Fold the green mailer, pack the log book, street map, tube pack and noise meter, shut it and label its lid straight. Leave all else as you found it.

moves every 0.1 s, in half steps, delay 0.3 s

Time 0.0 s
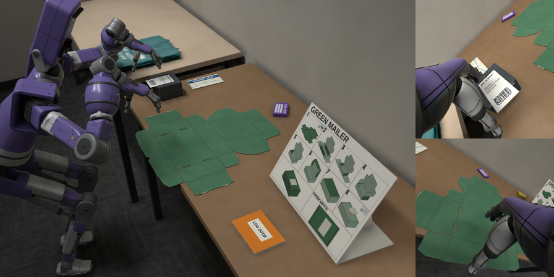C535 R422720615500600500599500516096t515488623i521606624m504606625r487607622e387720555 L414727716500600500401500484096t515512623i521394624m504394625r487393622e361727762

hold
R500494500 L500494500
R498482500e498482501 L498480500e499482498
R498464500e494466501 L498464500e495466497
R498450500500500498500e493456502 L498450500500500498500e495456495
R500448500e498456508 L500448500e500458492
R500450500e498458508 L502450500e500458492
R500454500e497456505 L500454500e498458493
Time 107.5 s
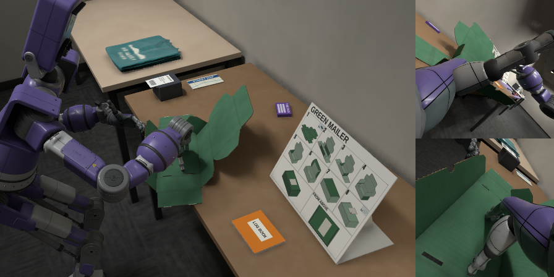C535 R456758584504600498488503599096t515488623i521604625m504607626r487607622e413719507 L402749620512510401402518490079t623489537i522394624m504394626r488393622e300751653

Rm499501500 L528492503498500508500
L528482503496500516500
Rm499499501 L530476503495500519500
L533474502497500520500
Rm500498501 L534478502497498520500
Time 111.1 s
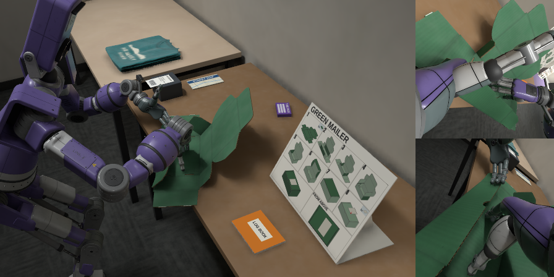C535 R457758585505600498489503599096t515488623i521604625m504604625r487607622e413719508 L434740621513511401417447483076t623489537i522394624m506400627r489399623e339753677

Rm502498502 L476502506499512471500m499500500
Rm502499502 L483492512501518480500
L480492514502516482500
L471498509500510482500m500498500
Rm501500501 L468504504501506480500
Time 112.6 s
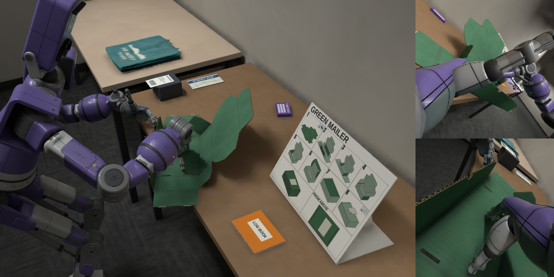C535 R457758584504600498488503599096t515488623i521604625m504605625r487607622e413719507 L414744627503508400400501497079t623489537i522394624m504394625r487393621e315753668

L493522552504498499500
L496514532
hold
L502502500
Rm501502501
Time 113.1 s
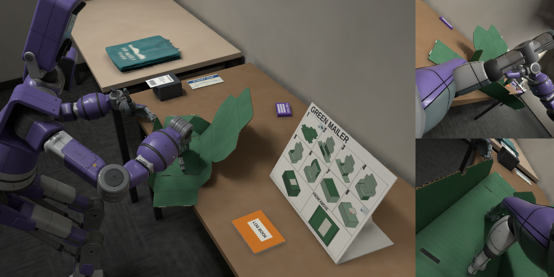C535 R457758584504600498488503599096t515488623i521604625m504606625r487607622e413719507 L411750640506511401400504495079t623489537i522394624m504394625r487393621e312751670

L502500500502500500500
Rm501503501 L513502499507498496500
L523502498511498490500
L529500499508500492500
L528496503505502497500
L526492502504504501500
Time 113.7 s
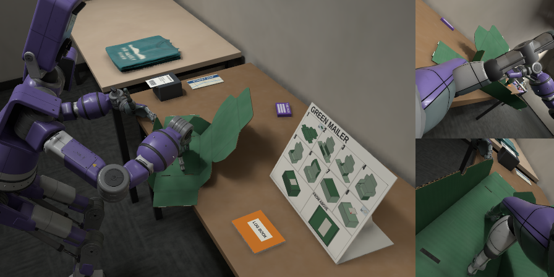C535 R457758584504600498488503599096t515488623i521604625m504606625r487607622e413719507 L412750640506513401400505495079t623489537i522394624m504394625r487393621e313751670

L527490500503504503500
L528492497501504504500i500499500
Rm501504500 L529492493497504503500
L527492490496504501500
L525494490496504501500
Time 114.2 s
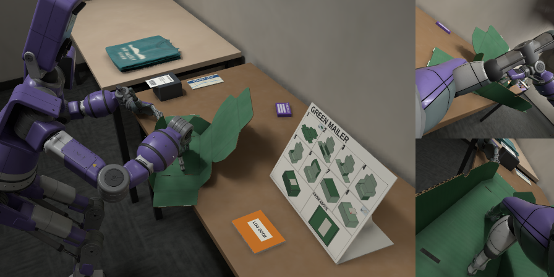C535 R457758584504600498488503599096t515488623i521604625m504606626r487607622e413719507 L419749640504518402400508497079t623489537i521395624m504394625r487393621e320752673

L522494485
L519494482498502501500
L517494480496502501500
L515496479
L510496476m500499500
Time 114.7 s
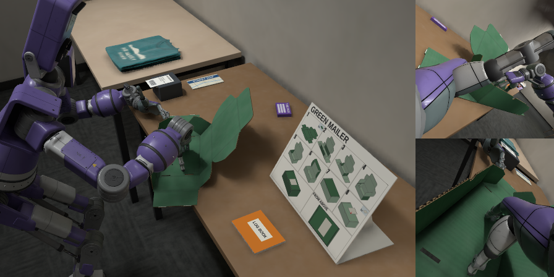C535 R457758584504600498488503599096t515488623i521604625m504606625r487607622e413719507 L425747637500515401400506501079t623489537i521395625m504394625r487393621e328753675

Rm500504500 L504496474502500500500
L504496474504500501500
L504496474506500501500
Rm501505499 L502498476506500501500
L496498474508500500500
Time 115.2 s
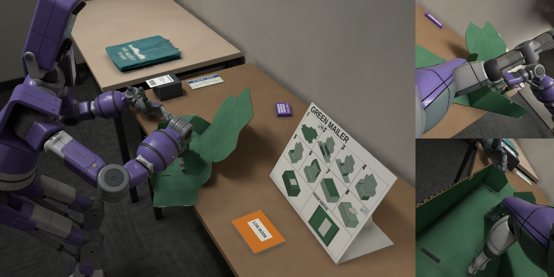C535 R457758584504600498488503599096t515488623i521604625m504606625r487607622e413719507 L428746631500514401400505501079t623489537i521394624m504395625r487393621e331754673

L494500476508500500500
L492500475508500500500
L490500475510500500500
L486502472512500501500
Rm501504501 L486504474510500500500
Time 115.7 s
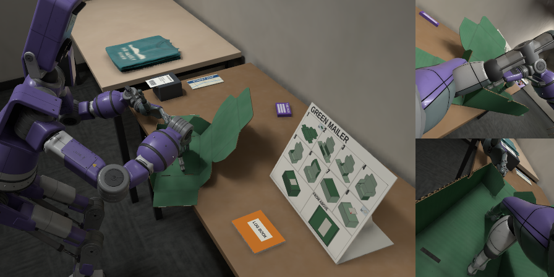C535 R457758584504600498488503599096t515488623i521604625m504606625r487607622e413719507 L428745625500520402400505501079t623489537i522394624m504394625r487393621e331754674

L488504481508500500500
L493504488
hold
hold
hold
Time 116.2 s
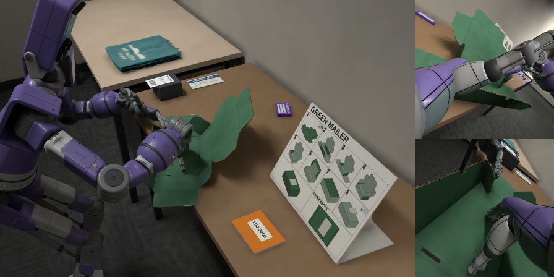C535 R457758584504600498488503599096t515488623i521604625m504606625r487607622e413719507 L424746619500529404400504501080t623489537i521394624m504393625r487393621e328753674

L506498508498500501500t489513531
L514496518494500501500t468523558
Rm500505500 L517496525490500500500t439524569
L518500529487500501500t414512554
L516502537485500501500t427501529
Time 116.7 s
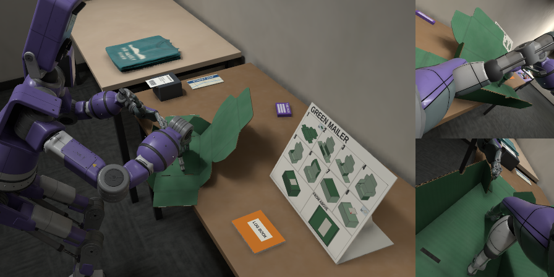C535 R457758584504600498488503599096t515488623i521604625m504606625r487607622e413719507 L424746618500529404400504501080t623489538i521394624m504393625r487393621e328753674

L511506546484502500500
L504508550486502499500t484498502
L499506553491502496500t492499500
L499494545502508492500
L501480539514516487500
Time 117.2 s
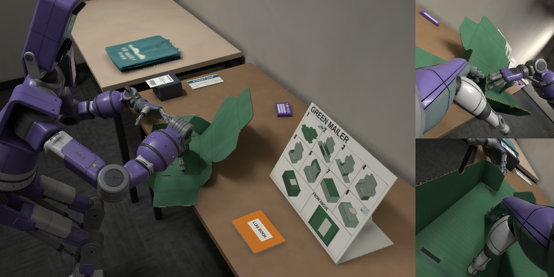C535 R457758584504600498488503599096t515488623i521604625m504606625r487607622e413719507 L428745627500518402400504501096t523513622i521394624m504393625r487393621e331754674

Rm501505499 L503472532521520482500t499500500
L503472528521520482500
L504474526521520482500
L502476523521520482500
Rm501505500 L503478519521522482500
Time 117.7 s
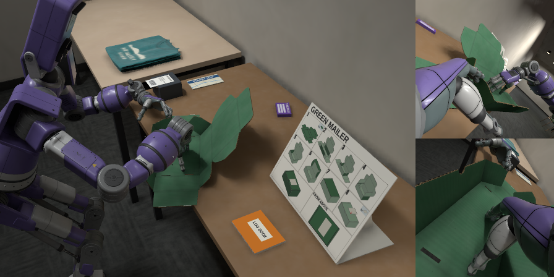C535 R457758584504600498488503599096t515488623i521604625m504606625r487607622e413719507 L427743638492522403402513511096t515512623i521394624m504393625r487393621e336751679

L505480514521520482500
L506482510521520482500
L505486505521520482500
Rm501503501 L508488502521520482500
L509488498518520484500
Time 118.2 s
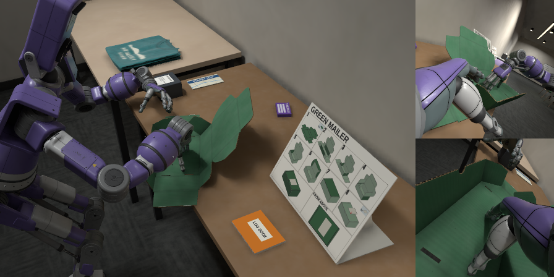C535 R457758584504600498488503599096t515488623i521604625m504608625r487607622e413719507 L428738643481540411408524531096t515512623i521394624m504393625r487393621e346745687

L512488495518520484500
L516490492521520482500
L521490491521520482500
L522490487521520482500
Rm500502501 L524492485521520482500
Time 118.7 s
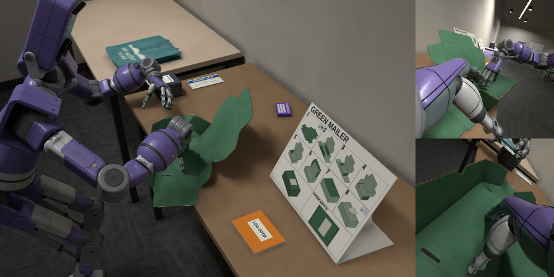C535 R457758584504600498488503599096t515488623i521604625m504607625r487607622e413719507 L429734644473561426421530554096t515512623i521394624m504393625r487393621e356740690

L527492484519520482500
Rm500502500 L527494484519520482500
L525496483521520482500
L525496483521520482500
L523496483519520482500
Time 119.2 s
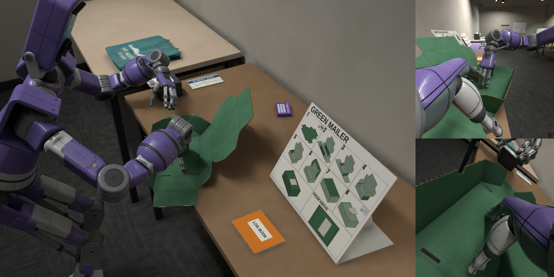C535 R457758584504600498488503599096t515488623i521604625m504607626r487607622e413719507 L435733641472578444438530573096t515512623i521394624m504393625r487393621e370734690

L523498483519520482500
L521502481521520482500
L518506478521520482500
L518510476521520482500
Rm500501501 L517514473519520482500
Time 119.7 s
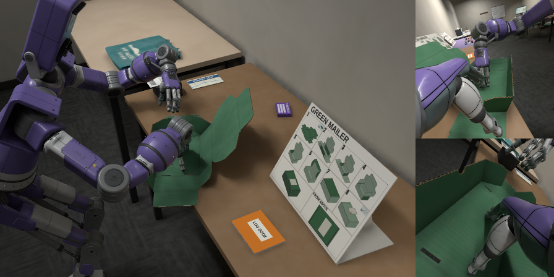C535 R457758584504600498488503599096t515488623i521604625m504607625r487607622e413719507 L441732638477591464458524588096t515512623i521394624m504393625r487393621e381729686

L519516472519520482500
L518520469521520481500
L517526473521520481500
L515532479518518484500
L514544487516516485500
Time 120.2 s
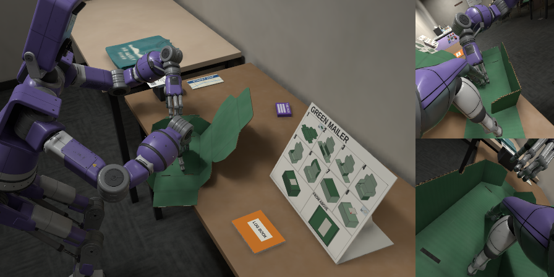C535 R456758584504600498488503599096t515488623i521604625m504607625r487607622e413719507 L446735632487598485478512597096t515512623i521394624m504393625r487393621e389725682

L511568488513514489500
L511586490511510490500
Rm501501500 L506576493506506493500
L502548499
L501526502
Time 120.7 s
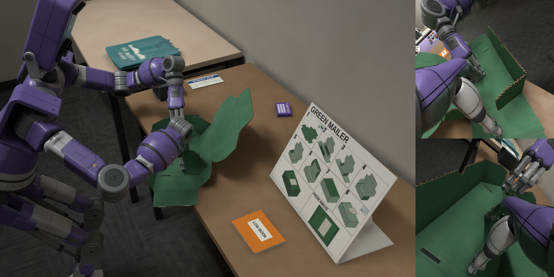C535 R456758584504600498488503599096t515488623i521604625m504607625r487607622e413719507 L450746627501600502494498600096t515512623i521394624m504393625r487393621e391726677

L500516502
L500512500
L500512500
Rm501500501 L500512502
hold
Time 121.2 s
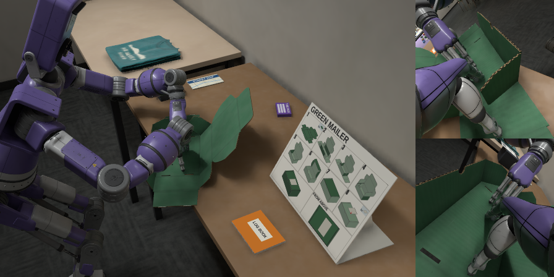C535 R457758584504600498488503599096t515488623i521604625m504607625r487607622e413719507 L451758627504600505497496600096t515512623i521394624m504393625r487393621e389730676

Lm500500501
hold
Lm500500502
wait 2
Rm501500502
hold
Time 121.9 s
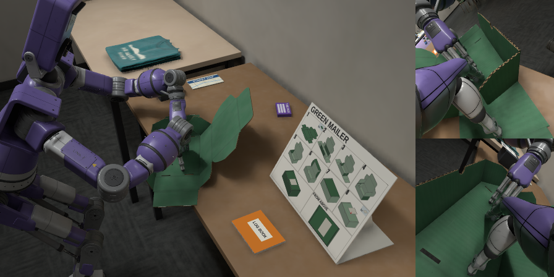C535 R456758584504600498488503599096t515488623i521604625m504607625r487607622e413719507 L451758627505600503497497600096t515512623i521394624m504394625r487393621e388731677

hold
Lm499499501
Rm502500500
hold
hold
hold
hold
hold
Lm500498500
hold
hold
hold
hold
Rm501500501
hold
hold
hold
hold
hold
hold
Lm499499500
hold
hold
Lm499499501
hold
Rm501500500
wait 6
Rm501499502
Lm500499501
hold
hold
hold
Lm500498501
hold
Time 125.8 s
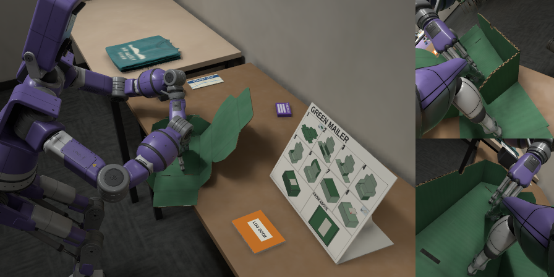C535 R456758584504600498488503599096t515488623i521604625m504606626r487607622e413719508 L451758627505600503497498600096t515512623i521394624m504394626r487393621e388731677

hold
hold
Rm502500500 L500512500
Lm499498501
hold
hold
Lm499498500
hold
hold
hold
Lm499498500
Rm501499501
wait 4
R496480491496506509500m501499502
R496448484498514516500
R501434478501522521500m501500500
R502448474504524524500m499500499
R506458468504524524500
R507464463504524524500
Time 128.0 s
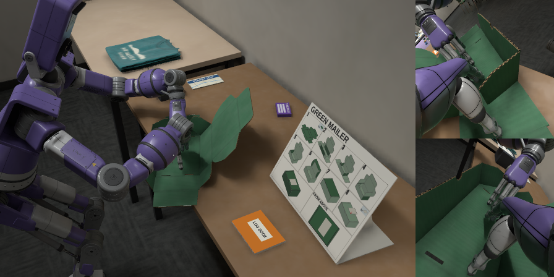C535 R456753583499600497493503600096t515488623i521604625m505606627r487607622e413717507 L451758627505600502497498600096t515512623i521394624m504393625r487393621e388731677

R508468459504524524500
R509474455506526524500
R509478457507524522500 Lm499499501
R509480455504526524500
R509484457504524524500e487486476
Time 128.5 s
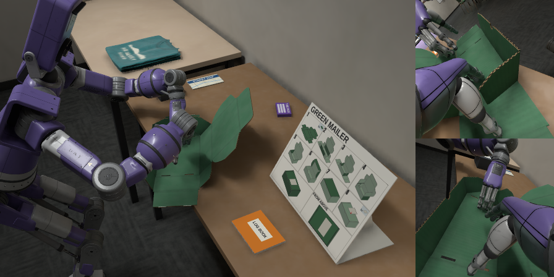C535 R456742574478597504515499599096t515488623i521604625m504606626r487607622e412713502 L451758627505600502497498600096t515512623i521394624m504393625r487393621e388731677

R509490457504524524500
R509492457505524522500
R508492459505524522500
R509494457506524524500
R511494455506524524500
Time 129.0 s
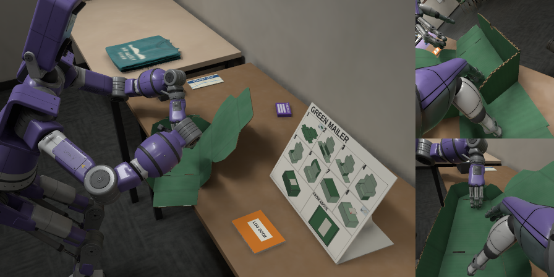C535 R457736563460590516537500593096t515488623i521604625m504606626r487607622e409710495 L451758627505600502497498600096t515512623i521394624m504394625r487393621e388731677

R512496453504524524500
R509494455504524524500
R509494457505524522500
R509496457505526522500
R508500459504526524500
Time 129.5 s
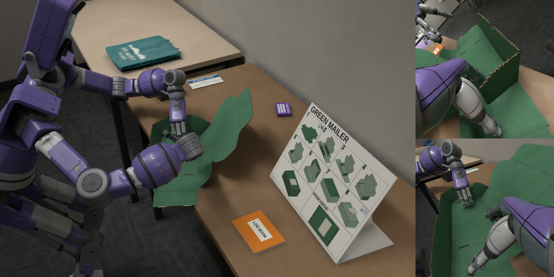C535 R459734552447579531556505583096t515488623i521604625m504606626r487607622e405709491 L451758627505600502497498600096t515512623i521394624m504394625r487393621e388731677

R509502463506524524500
R510502469507524522500
R511504472505524522500
R512506476504524524500
R513508481504524524500
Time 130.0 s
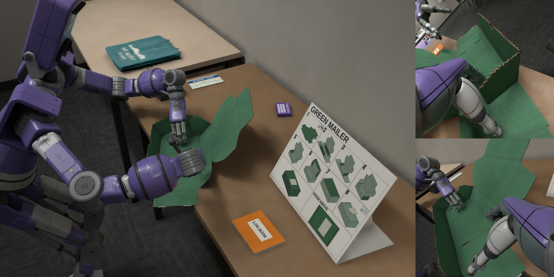C535 R460732543441567545570514570096t515488623i521604625m504606626r487607622e401709487 L451758627505600502497498600096t515512623i521394624m504394625r487393621e388731677

R516514483505524522500 Lm499498500
R519518482505524522500
R521522482506524524500e500500500
R522522485506524524500
R522524487505526522500
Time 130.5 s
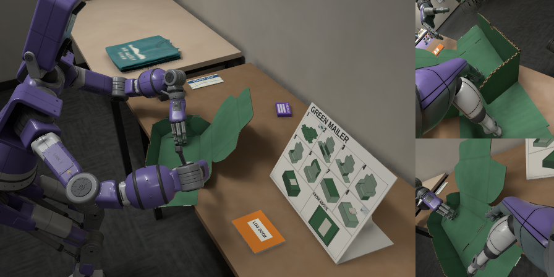C535 R463733537441552562580527554096t515488623i521604625m504606626r487607622e399709486 L451758627505600502497498600096t515512623i521394624m504394625r487393621e388731677

R519524490505524522500
R516524492505524522500
R517524496504526524500
R516522502504526524500
R515522508506524524500
